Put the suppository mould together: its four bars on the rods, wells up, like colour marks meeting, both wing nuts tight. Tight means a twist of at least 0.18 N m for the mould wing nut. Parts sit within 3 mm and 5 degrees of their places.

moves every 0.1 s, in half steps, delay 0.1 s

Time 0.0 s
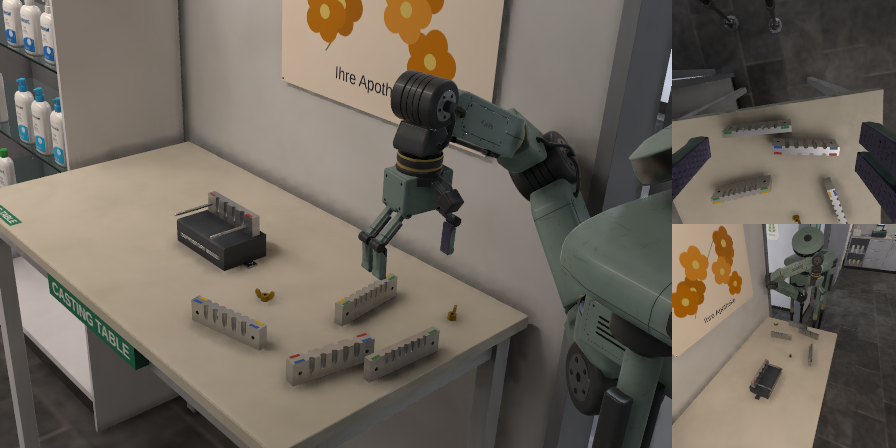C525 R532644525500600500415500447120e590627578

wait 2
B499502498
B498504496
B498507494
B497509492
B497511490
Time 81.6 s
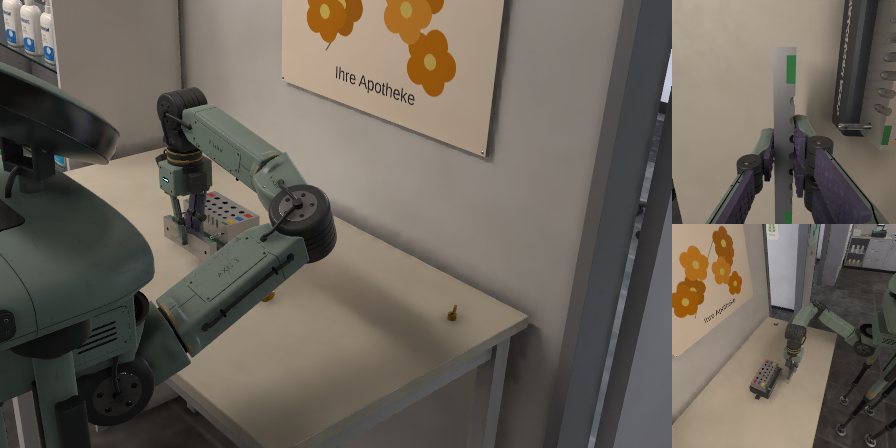C525 R435681617500600499575500567015e492641547

R473516582
R500518563
R516514541
R520508523
R515502513
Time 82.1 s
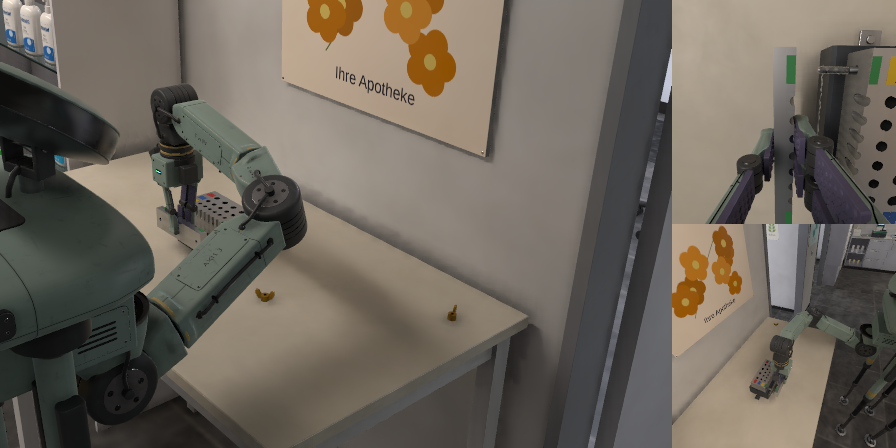C525 R430685634500600500575500567015e480643561

hold
hold
R502498499
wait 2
R502498499
R504496503500502500500
R507496505
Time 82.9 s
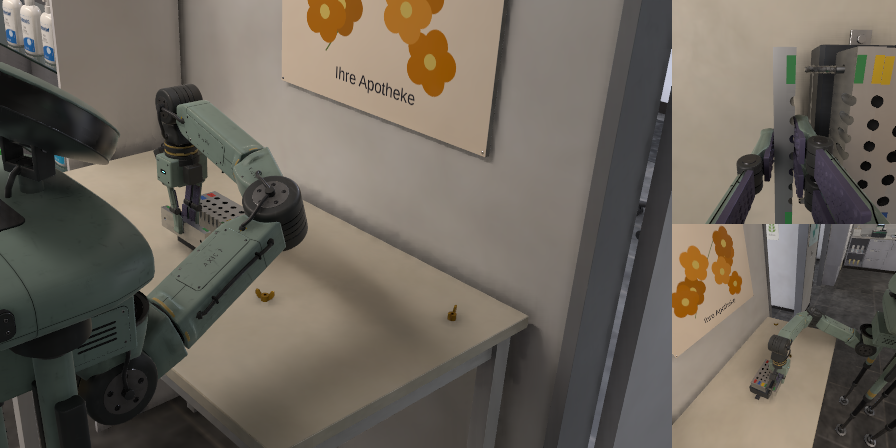C525 R432685635500600500575500566015e481644561

R508498507
R508498507
R507498505
R507498505
R508498507
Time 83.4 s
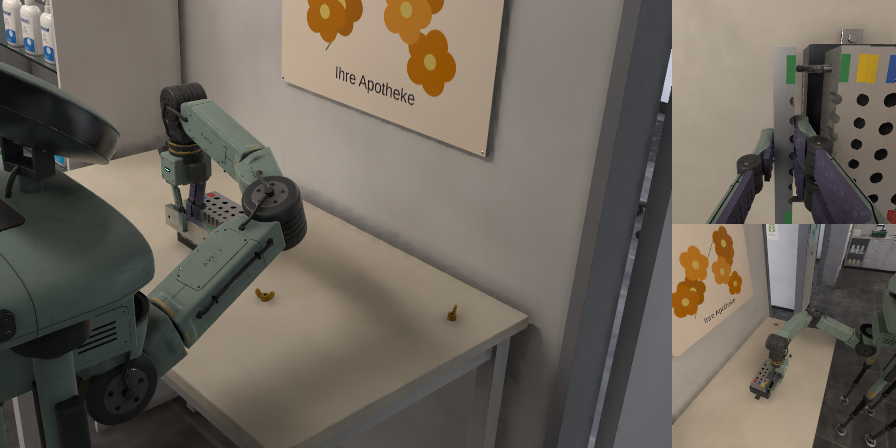C525 R434685637500600500576500566015e480644562

R508498507500498500500
R505498506500496500500
R504498507502494499500
R503498505502492499500
R502498504
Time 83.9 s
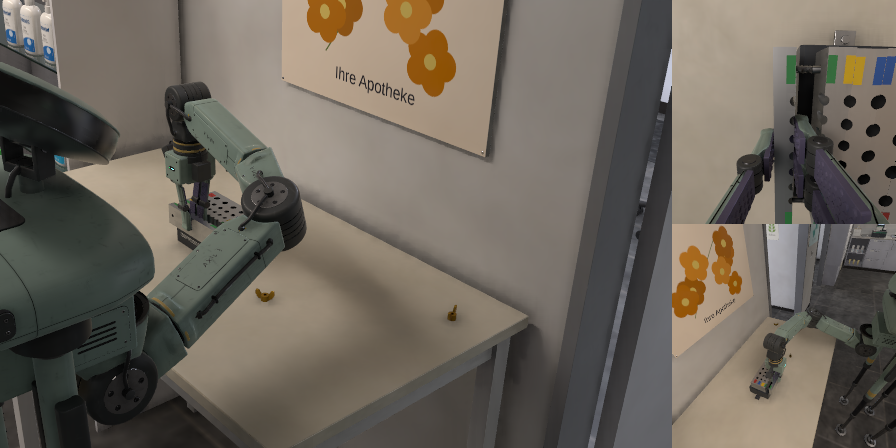C525 R436685638500600500574500567015e480644562

hold
R501498502500498500500
hold
hold
hold
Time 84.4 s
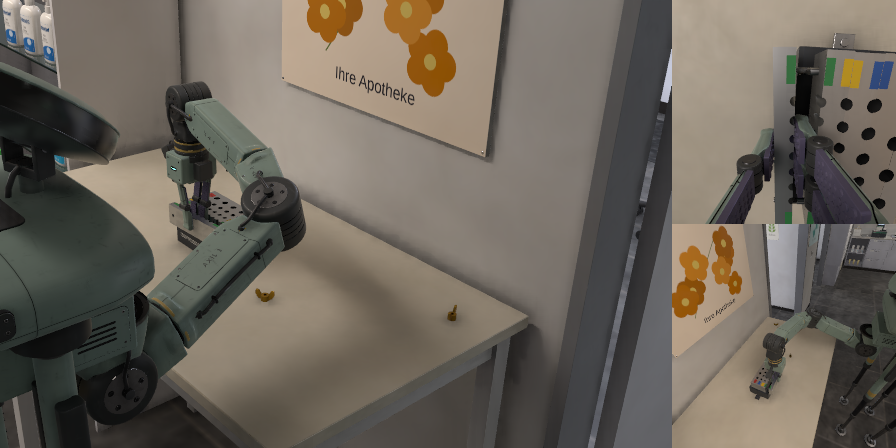C525 R436685639500600501572500570015e480645562

R498498501500500500515
R498498501500500500505
hold
hold
hold
R502502499
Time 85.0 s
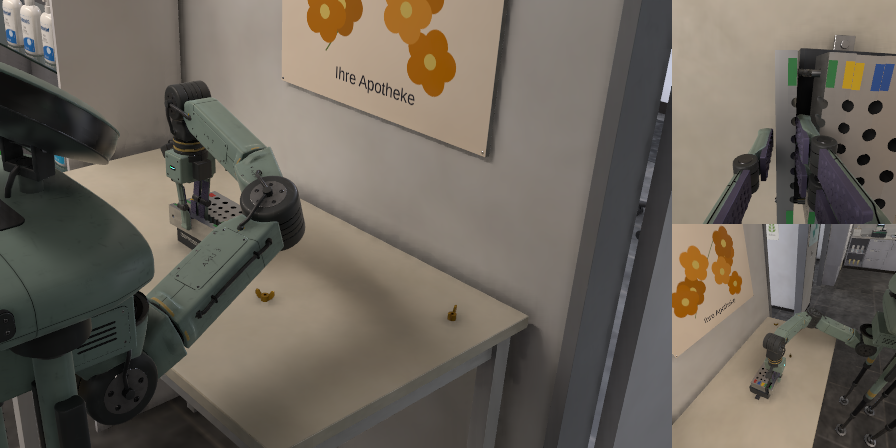C525 R436684639500600501572500570020e480644563

R502492499
R501474502
R498456501502500499500
R492448493505502496500
R486460485512504488480
R480482478517504480500
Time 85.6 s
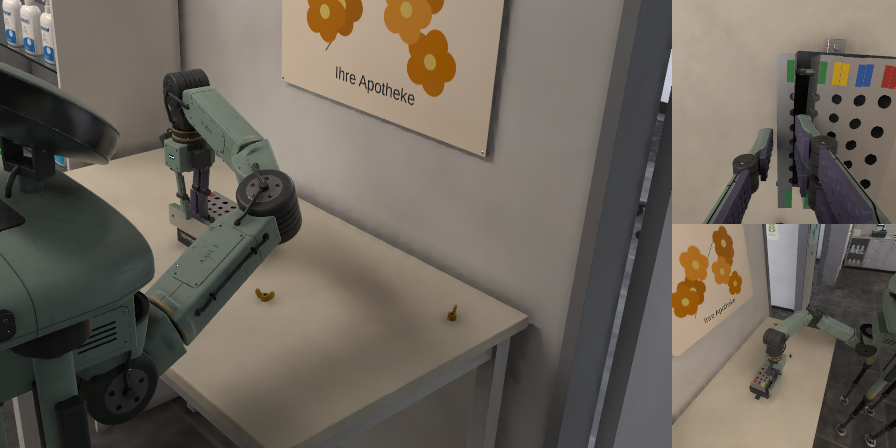C525 R436679639500600501572499570020e478641562

R476500474520504477500
R477506471522504476500e507484483
R479516475522504476500e509504496
R485536483519502480500e509516505
R493554495514502484500e507518505
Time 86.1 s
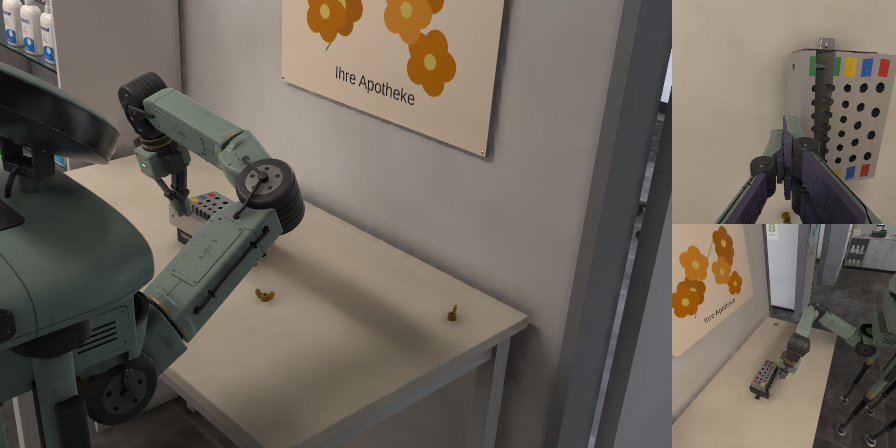C525 R430676632521596519571472564000e479635557

R503564501510502488500
R508560507505500493500
R515540513503500496500
R515520513
hold
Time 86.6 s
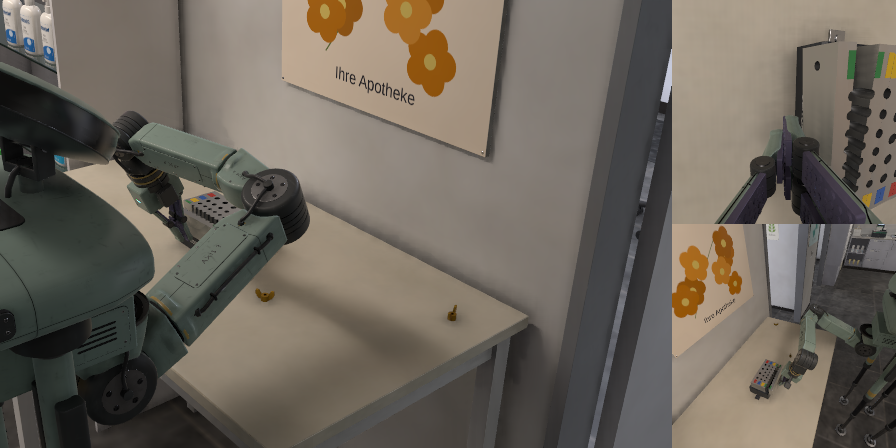C525 R430690633531591527569459560000e481640559

R503502501
hold
hold
R501500502
R504500505
R506500508
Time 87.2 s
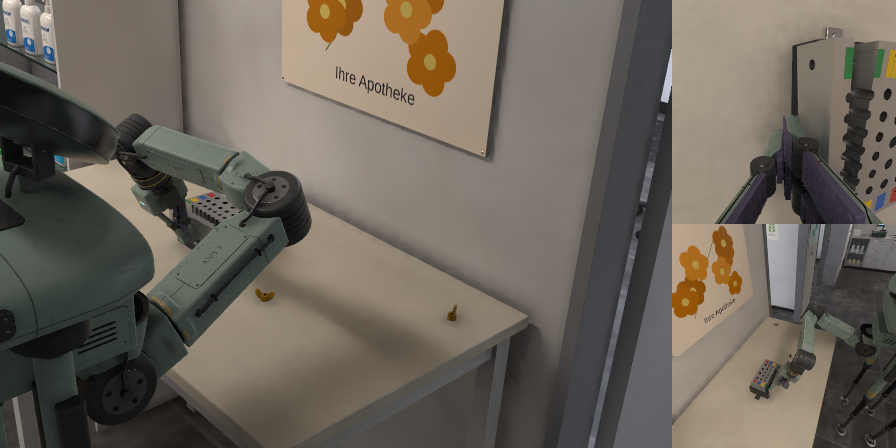C525 R432691634531591527569459560000e482640559

R508500507
R507500505
R507500505
R508498507
R508496507
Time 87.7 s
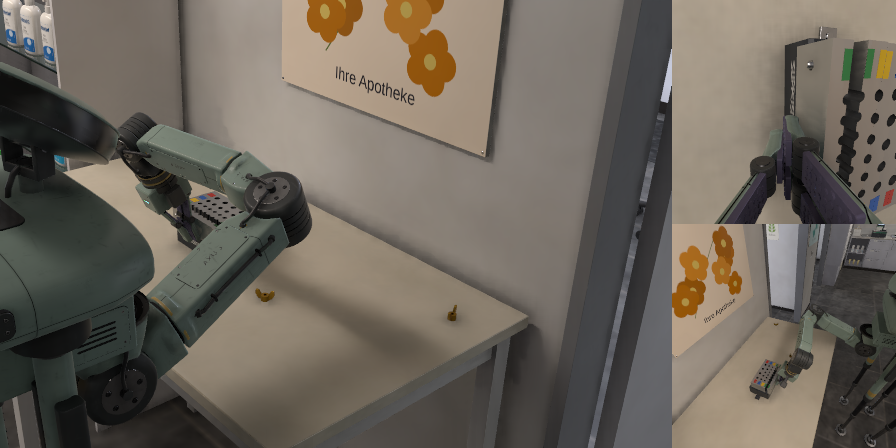C525 R434691636530591527569459560000e482641559

R508494507
R508494507
R507496505
R507498505
R504498505
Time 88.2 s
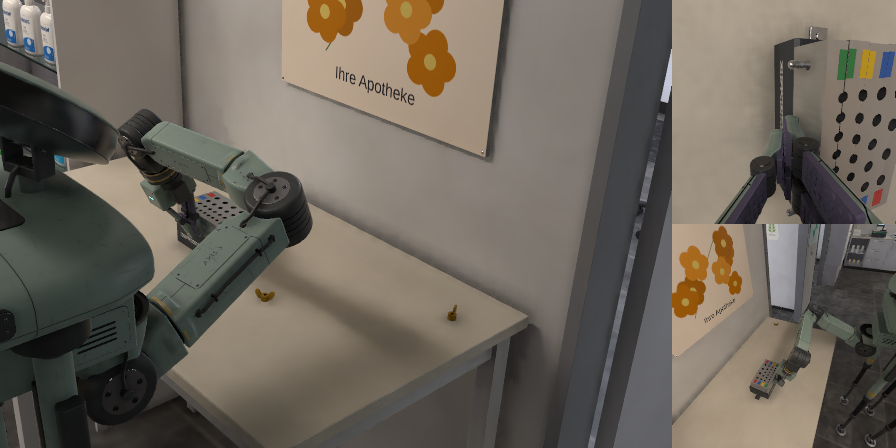C525 R435690637530591527569459560000e482641558

hold
hold
R500500500
R493498495
R485484487
R477464480498500501536
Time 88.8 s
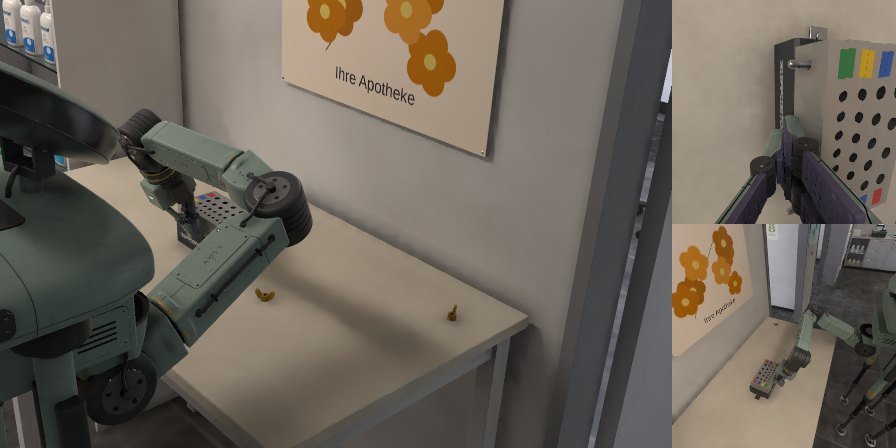C525 R435689637530591527569459560000e482641558

R475438481493500508500
R478422482488500512500
R484430486486500513500
R490448489490500512500
R495474494495500507500
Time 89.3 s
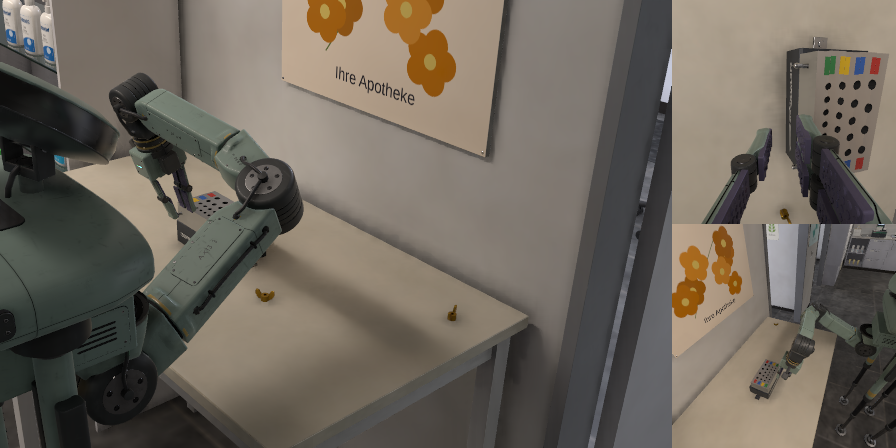C525 R430673632523595520572470563027e479635558

hold
hold
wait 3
R498502501
R493504499500498504500
R487508497498496510500
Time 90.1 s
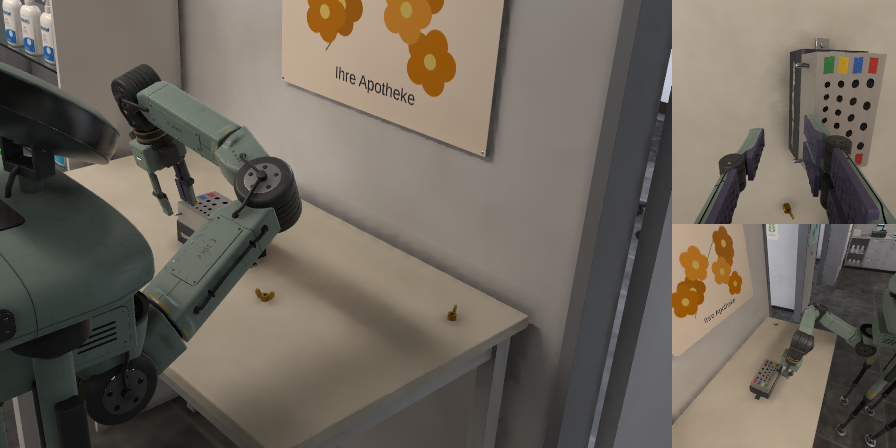C525 R429671632521596519572472563036e478634558

R480512496498496514500e509506496
R472516494498496519500e510502493
R463516489498496523500e513504491
R455518486497496530500e519508489
R448516485495496536500e521510488
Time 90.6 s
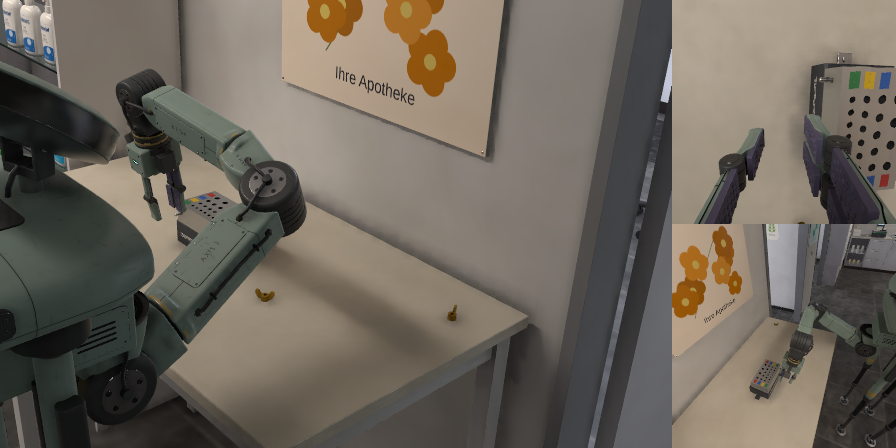C525 R423674630507598518573483566036e480636557

R440512483495498540500e522510485
R433506477496500546500e526512481
R427498473494500552500e528516480
R424486473492502557500e531518478
R424474473491506560500e531518476
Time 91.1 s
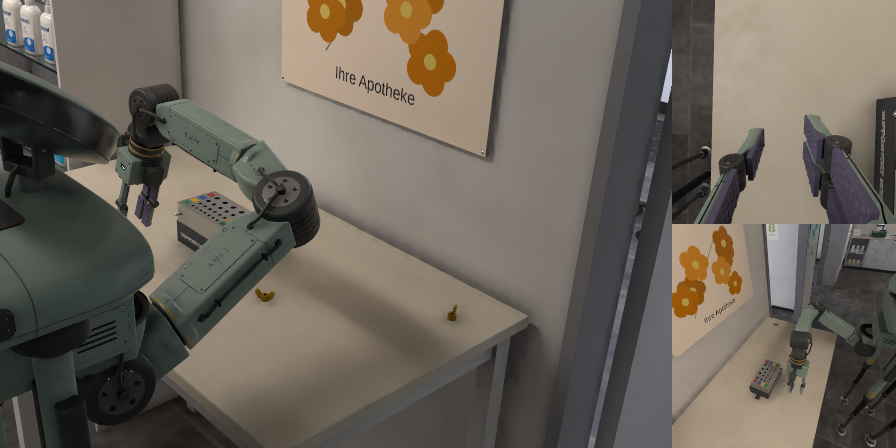C525 R407677625470594514573513567036e486638553

R424458473490512565500e534518470
R428442475488516571500e535522467
R438428482486520571500e535522467
R451414491483526575500e536526464
R469402500480530577500e538526459
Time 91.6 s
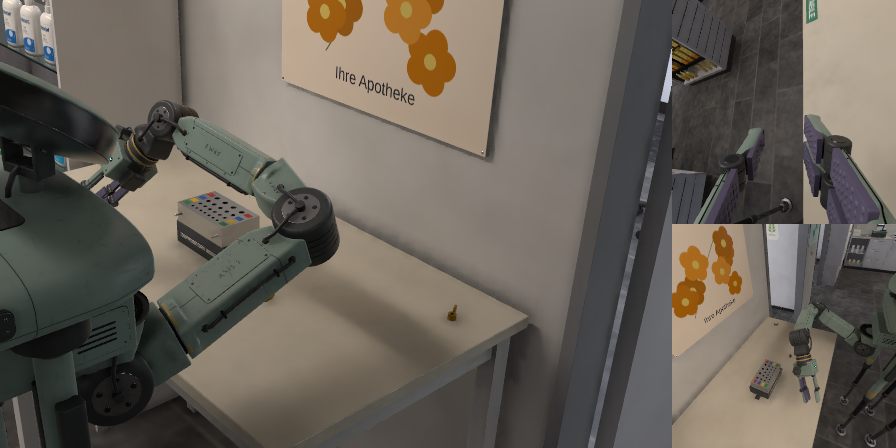C525 R388665619426566513560557556036e494642545

R490398512477536576500e535528458
R512396525473542578500e534528456
R536400538469546578500e536530451
R563412547464550576500e533530450
R585430556458554574500e532534451
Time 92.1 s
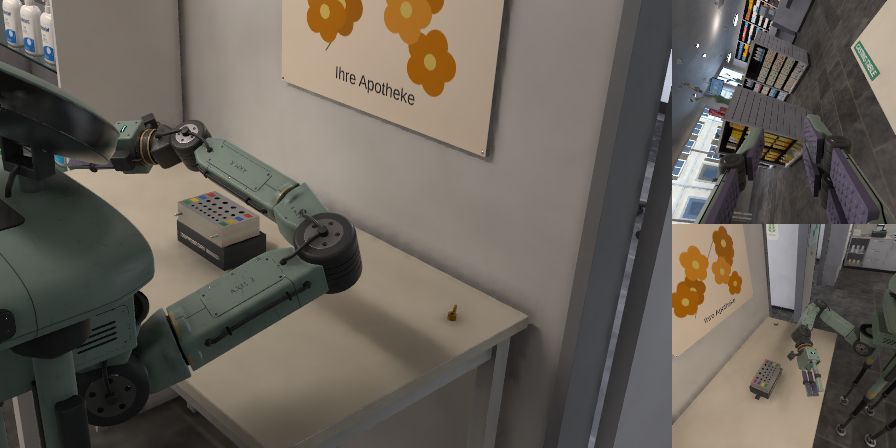C525 R387640623407512534522594525036e502648534

R600450558449554574500e528532453
R602472553437548576500
R589488545428538580500
R569500537422526587500
R550512529418518591500e506528504
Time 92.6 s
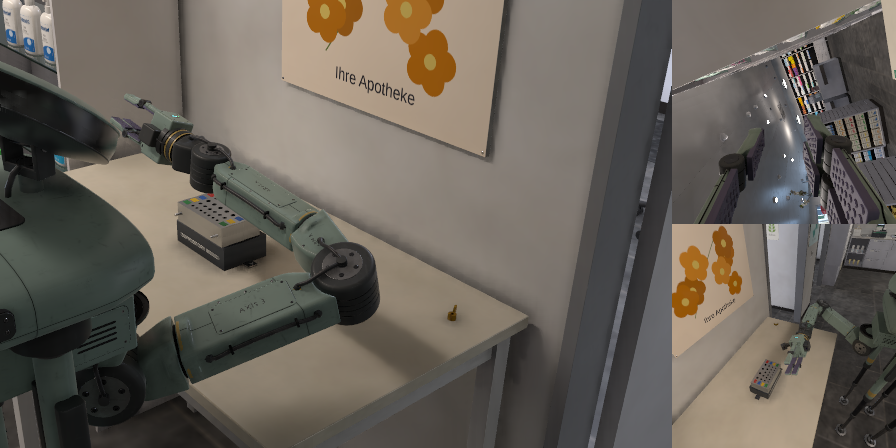C525 R411628636434486574458588479036e509654523

R537526522413514594500e505526506
R528538511413512590500e502520508
R529554506413514585500e503522505
R549568500415524573500e503522501
R584578499422534549500e507520488
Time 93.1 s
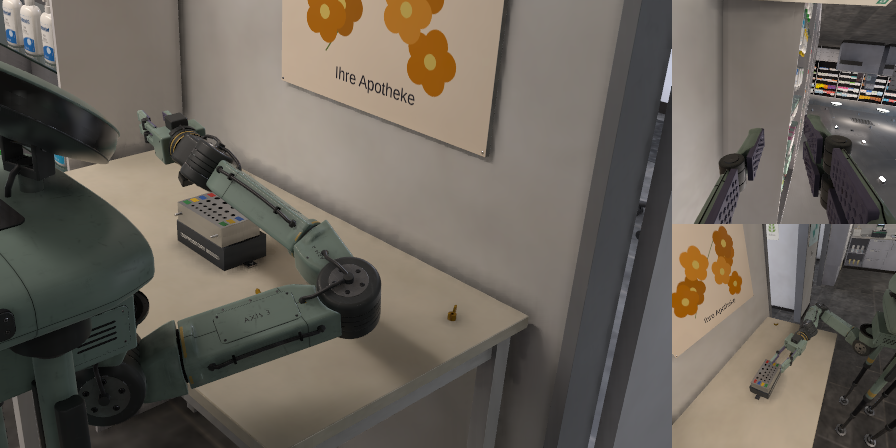C525 R420635641451500587414510451036e510660524

R618576496433540526500e509516478
R638572486443540506500e509514473
R642570472449536496500e508514471
R639568456450532493500e509516469
R624560444451526495500e506510472
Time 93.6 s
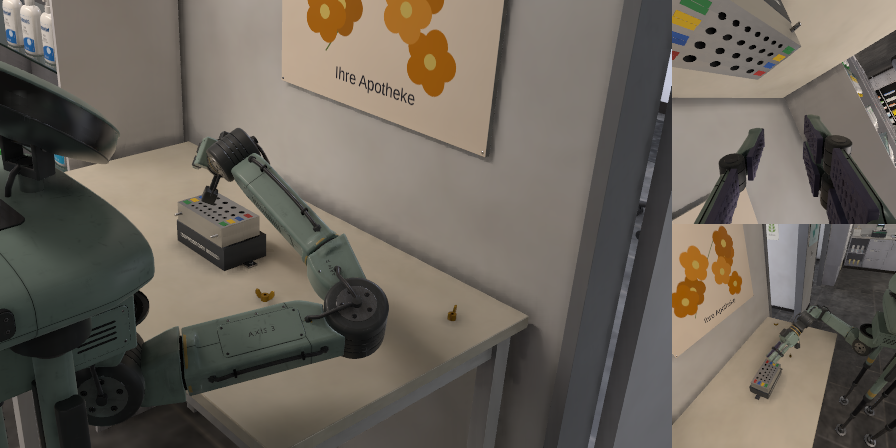C525 R450656638477545586408462495036e512666518

R611556432451522495500e506510475
R601552424453518494500e505504473
R591550418453516494500e504496471
R586546411449514496500e503490474
R579540406447512497500e500474473
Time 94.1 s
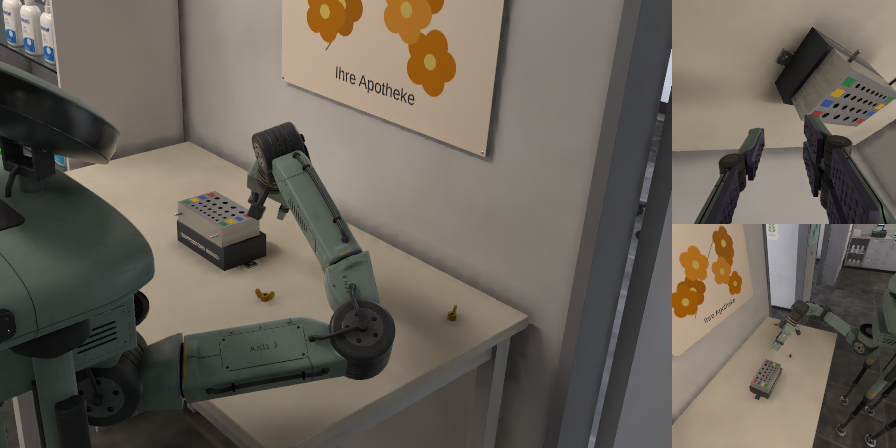C525 R477670619492578563409469527036e514669510

R577534402446512495500e497450466
R569524408448510494500e493438468
R557512421455510495500e490440476
R548504434462510496500e490448480
R541500442470510497500e489452483
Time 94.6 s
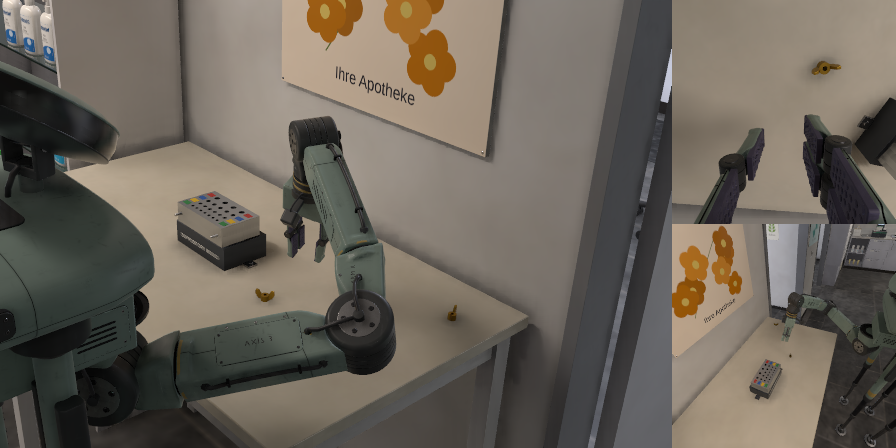C525 R495678596498597524412487546036e513660502

R532496451475508499500e490460485
R523496460479506499500e490466489
R520496468484506499500e491472491
R514496478488504499500e494480496
R508496485492502502500e496488497
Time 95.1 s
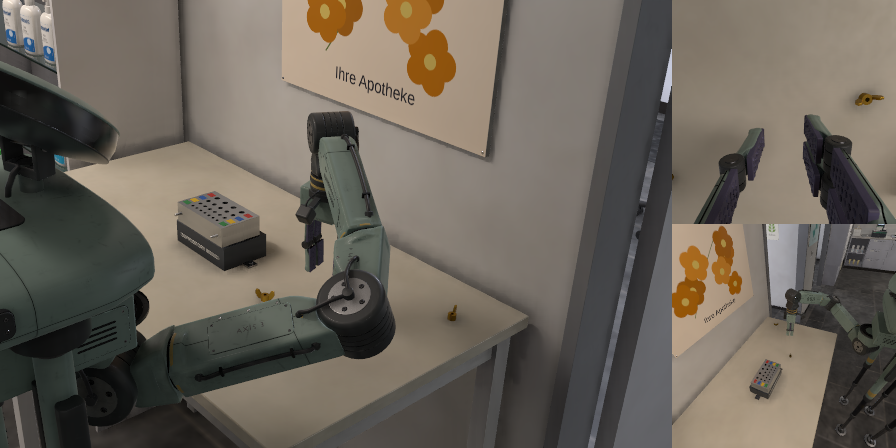C525 R502677584500600504416498554036e511650498

hold
hold
hold
R521504501e496488495
R543510501e492480488
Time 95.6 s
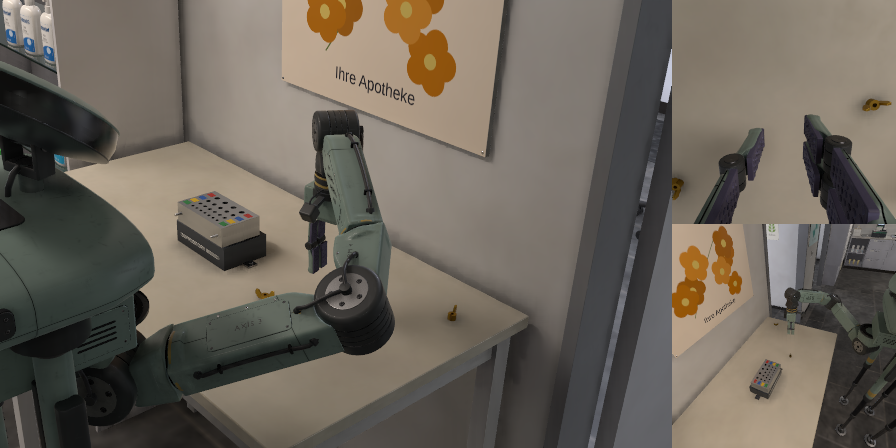C525 R503677582499600500416499554036e510649498

R574514501e496490493
R597516503e504508503
R614520504e506516513
R620524504
R624524504
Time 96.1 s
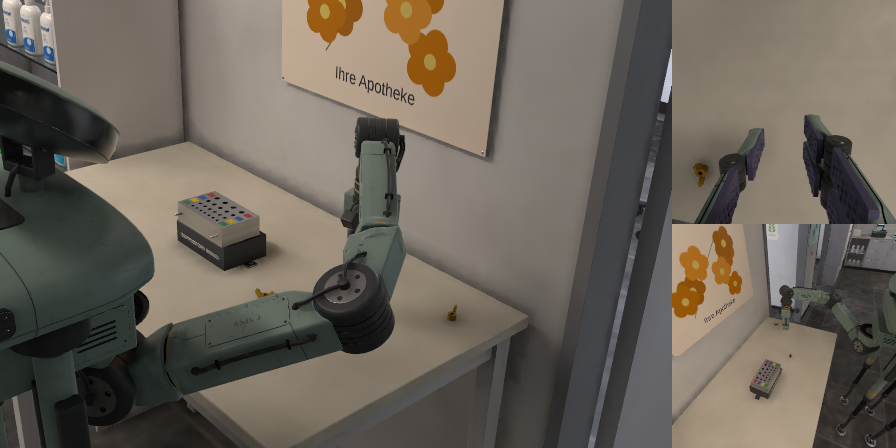C525 R523680582499600500416499554036e510648498

R625524505
R614522506
R600518504500500496500e498504546
R575512503e495498536
R552508501
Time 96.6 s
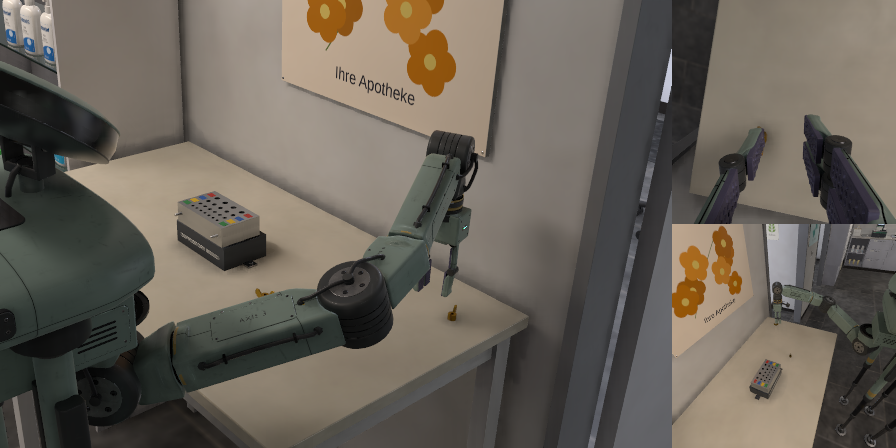C525 R551686583498600500416498554036e511652509

R526504503
hold
hold
hold
R504516503500494500500
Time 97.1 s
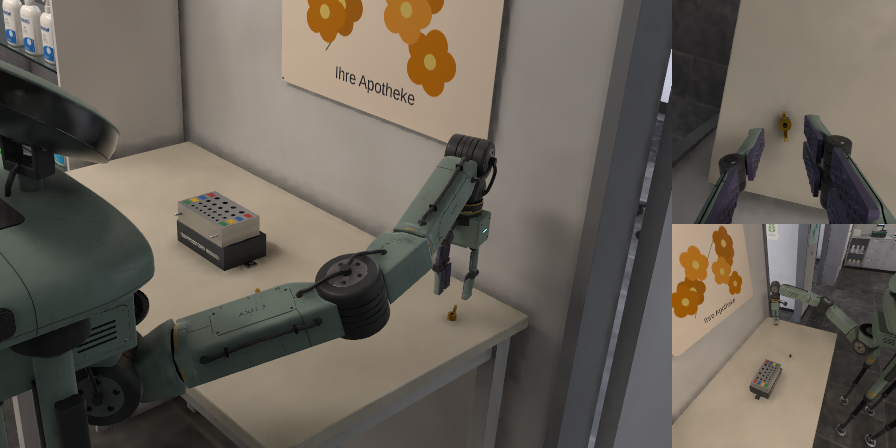C525 R560687584500600500416500554036e510652513

R504534505500488500500
R504552507500488500500
R502554504500492500494
R501546502
R502534499
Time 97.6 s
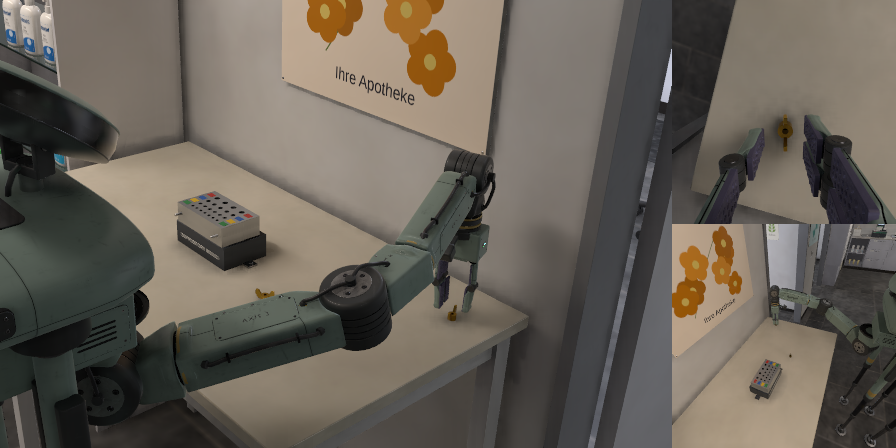C525 R560695585500600500413500549036e512657512

R500516500
hold
hold
R500500500500500500494
hold
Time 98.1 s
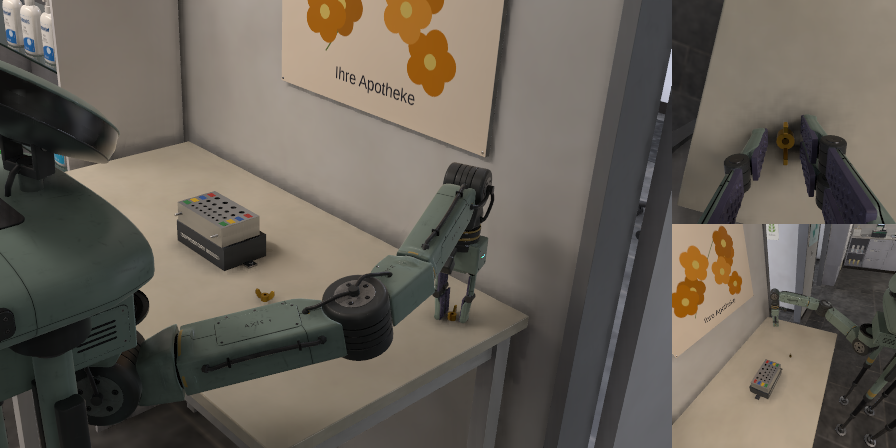C525 R561700585500600500412500548030e513660511

hold
hold
R500500500500500500476
hold
hold
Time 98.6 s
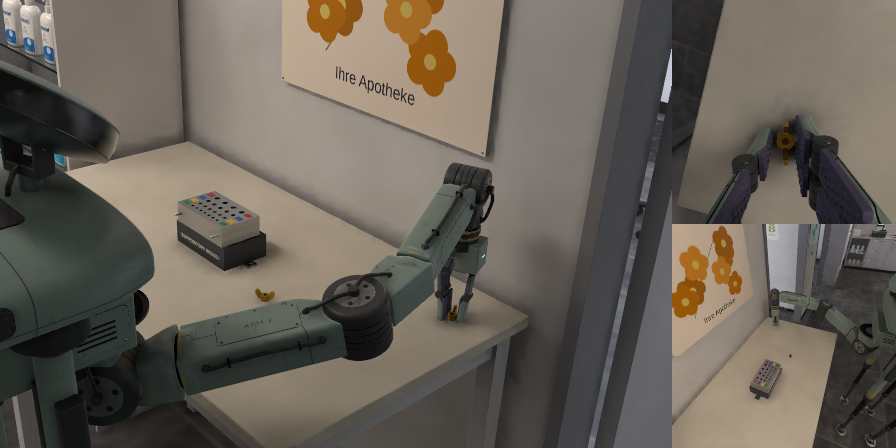C525 R561700585500600500412500548018e513660511

hold
hold
hold
R500496500
R500486500e496486502
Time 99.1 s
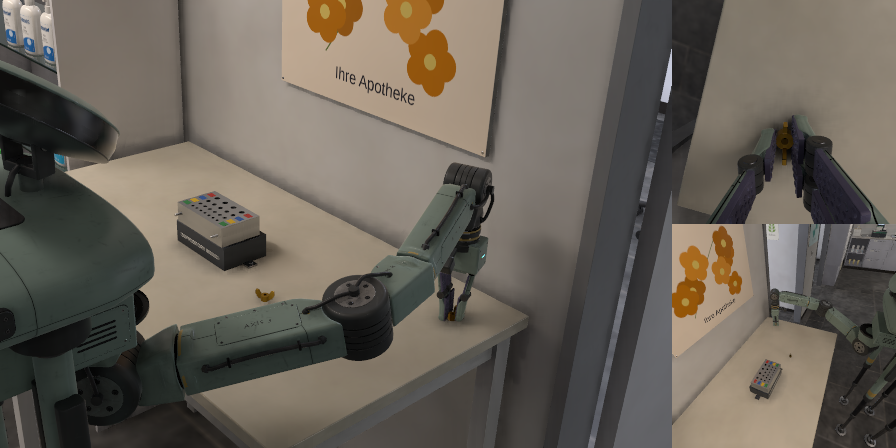C525 R561700585500600500412500548014e513660511

R500472500
R500458500
R498448501
R498454501
R498468501
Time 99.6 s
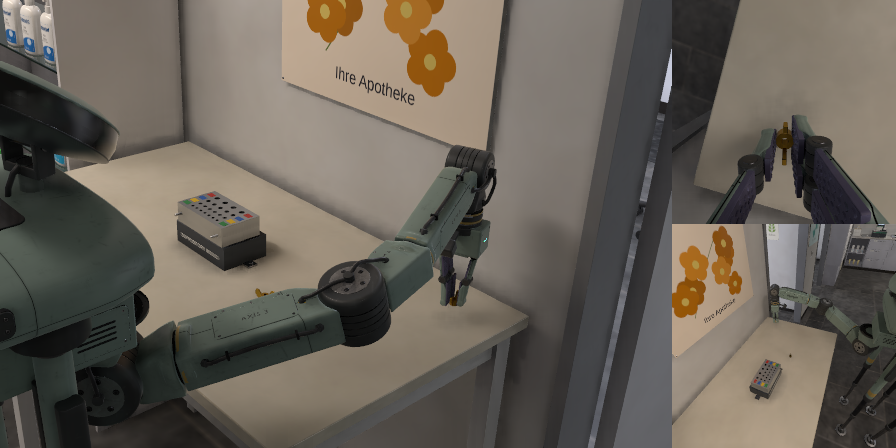C525 R561692585500600500412500548014e511655513

R500482500
hold
hold
hold
B498501500
B490505500
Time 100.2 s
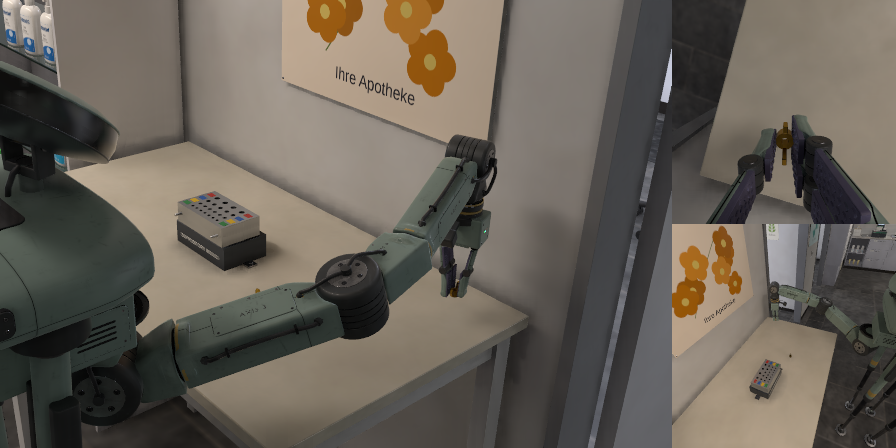C525 R560688585500600500412500548014e510653514

B480511500
B469518500
B459523500
B451527501
B445530501
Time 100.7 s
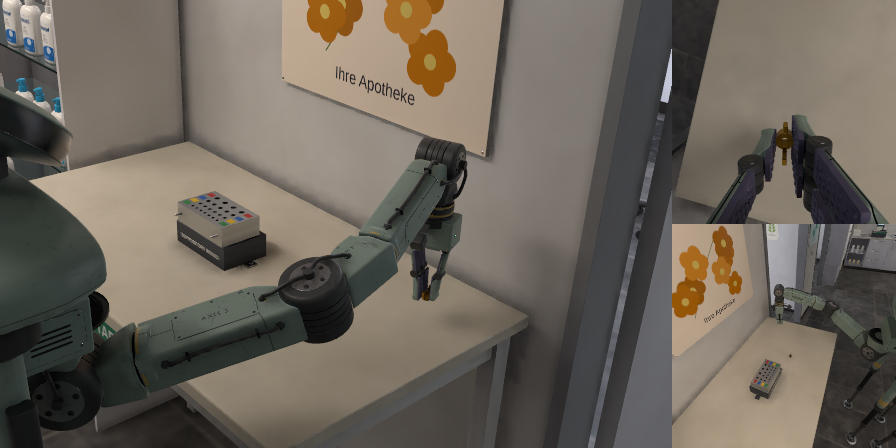C525 R545688581500600500412500548014e497653512

B442533500
B440534500
B442533500
B443531501
B448528500
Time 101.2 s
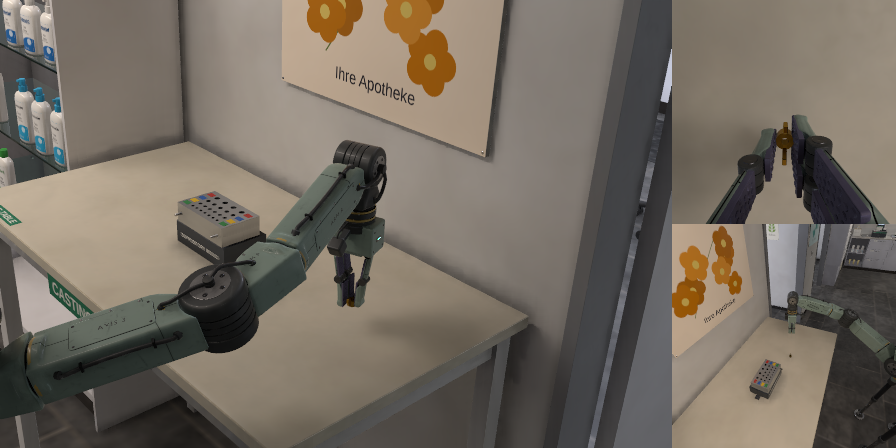C525 R511688574500600500412500548014e464653504

B454525500
B465520500
B475515501
B485509500
hold
